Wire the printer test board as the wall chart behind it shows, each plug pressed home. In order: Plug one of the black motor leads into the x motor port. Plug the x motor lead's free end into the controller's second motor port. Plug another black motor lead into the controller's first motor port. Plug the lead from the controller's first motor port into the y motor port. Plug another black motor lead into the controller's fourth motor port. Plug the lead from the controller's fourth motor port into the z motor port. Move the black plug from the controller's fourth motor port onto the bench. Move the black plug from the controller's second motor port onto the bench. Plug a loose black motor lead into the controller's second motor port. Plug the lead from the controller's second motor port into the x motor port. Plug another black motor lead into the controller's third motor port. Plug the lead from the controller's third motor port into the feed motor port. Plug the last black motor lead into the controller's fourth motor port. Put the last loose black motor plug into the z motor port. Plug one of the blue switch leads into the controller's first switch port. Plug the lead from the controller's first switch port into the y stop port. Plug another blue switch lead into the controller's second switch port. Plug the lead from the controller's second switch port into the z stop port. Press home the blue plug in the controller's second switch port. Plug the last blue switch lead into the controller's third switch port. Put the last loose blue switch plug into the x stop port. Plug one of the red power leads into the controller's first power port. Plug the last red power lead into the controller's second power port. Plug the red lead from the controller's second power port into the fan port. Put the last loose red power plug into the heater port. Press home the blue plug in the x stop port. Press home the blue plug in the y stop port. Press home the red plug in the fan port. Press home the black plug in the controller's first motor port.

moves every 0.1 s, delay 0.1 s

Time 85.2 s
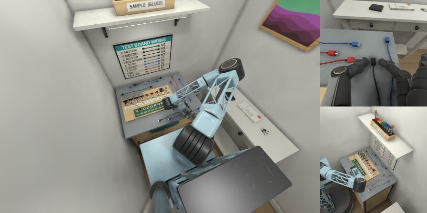C557 R568718394573562528536500407026t500474676i530625657m500524678r470625657e609606386

R500500499498496503500e498482498
R500499499497494504500e498477496
R500499500497495504500e498477496
R500501500497497503500e495483498
R500501500e492486502
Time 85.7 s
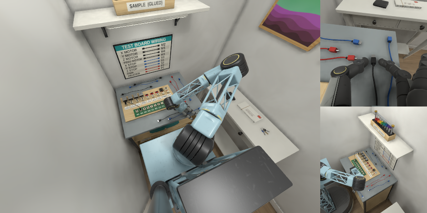C557 R568718394568567531543498410026t500474676i530625657m500524678r470625657e607596385

R500502500e489489504
R500502500500500500500e489490504
hold
hold
hold
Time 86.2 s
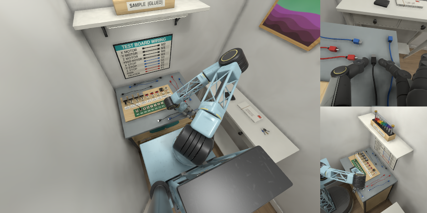C557 R568718394568567531543498410026t500474676i530625657m500524678r470625657e604592386

Rt500501500m500498500
R500502500t500504500m500495500
hold
Rt500504500m500495500
Rt500505500m500495500
Rt500505500m500495500
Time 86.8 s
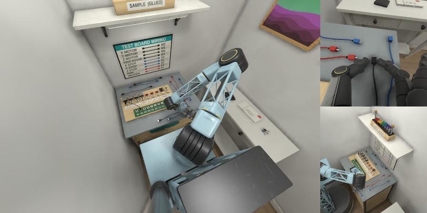C557 R568718394568567531543499410020t500476676i530625657m500519678r470625657e604592386

Rt500505500m500495500
Rt500506500m500495500
R501502499t500506500m500495500
Rt500505498i500499501m500494497
Rt500511495i500496504m500485492r500496503
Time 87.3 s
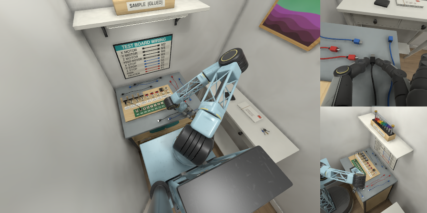C557 R568718394568567532543499410012t500478677i530625657m500513679r470625657e604592386

Rt500517492i500493506m500476487r500492506
Rt500518492i500491507m500476488r500493506
Ri500491507r500492506
Ri500494504m500476488r500492506
R500499500i500497502r500492506
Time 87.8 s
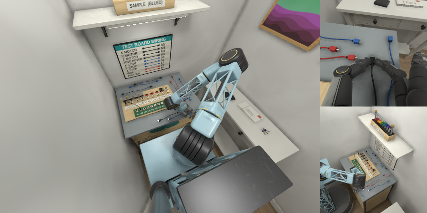C557 R568718394568567531543499410009t500480675i530612668m500512677r470616664e604592386

R501496501r500492505
R504492503499500501500t500515494i500502499m500479490r500492505
R507487506499500502500t500509497i500502499m500486495
R510478509499501503500t500507498m500489496r500494503e515470478
R511472511498501504500r500496502
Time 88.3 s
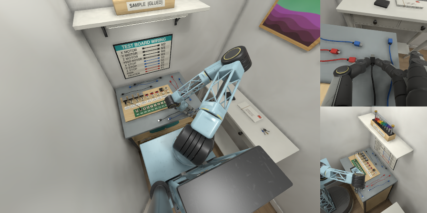C557 R570714396566568530543498410010t500480676i530607671m500513678r470604672e607583381

R507479508r500496502
R503491504r500496502
Rt500509497m500487495
Rt500508497m500488495
R500500499r500498500
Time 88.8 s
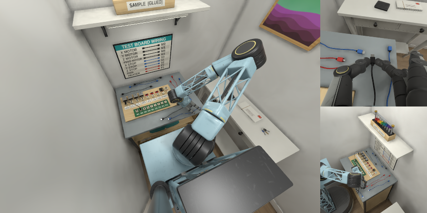C557 R573707398565571529542498409010t500479676i530606671m500513678r470598675e609575375

hold
R499498501500500501500r500498501e505500497
R497493506498500504500
R493488512497500508500
R488486519496500510500t500509497m500486494e509482483
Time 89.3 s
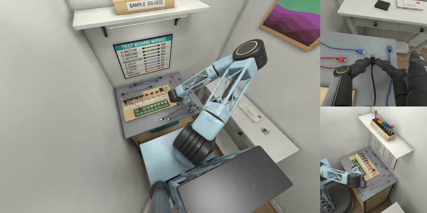C557 R571706400562573527542498409010t500479676i530606671m500513678r470595676e611572372

R482487523496501510500t500511496m500484493
R477488527496501510500t500513495m500481491e504493492
R472489530496501511500t500511496m500484493
R469489532495500511500t500508497m500487494r500499500e500502500
R468490533495500511500t500510496m500484493
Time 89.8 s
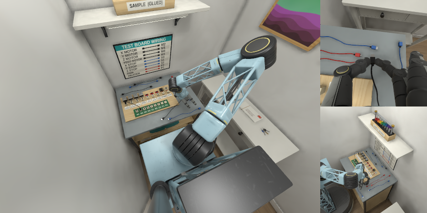C557 R560699413548585520541499409009t500480676i530606671m500513678r470594677e612569369

R467492531496501511500t500512495m500481491e499510508
R468493527496501511500t500514495m500479490r500501499
R470495524496500511500t500515494m500476488e500513507
R473497521496500511500t500516493m500474487
R475497516495501512500e507517503
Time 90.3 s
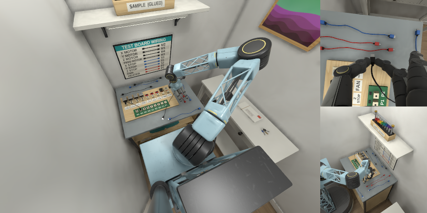C557 R543696427532594512540498409009t500480675i530606671m500512678r470594676e611575373

R475498511495501513500
R473499509494501514500t500516494
R471499507494501515500e510524503
R468499504494501516500
R467500500494501516500e509529504
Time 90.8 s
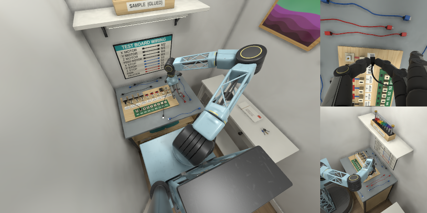C557 R528696432509600501539498408009t500480675i530606671m500512678r470594676e615585375

R465501498494501515500
R464501496494501515500
R466499493494501515500e507531503
R467498489494501515500
R470499486494501514500
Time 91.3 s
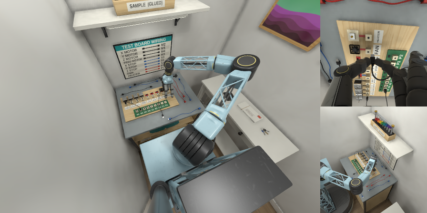C557 R510695429483598490537497407009t500480675i530606671m500512678r470594676e618600378

R471498484495501512500
R472497481496500509500e502517502
R472494477497500507500
R471492474497500506500t500513495m500479490e499508502
R472492473498500506500t500508497m500485493r500499501
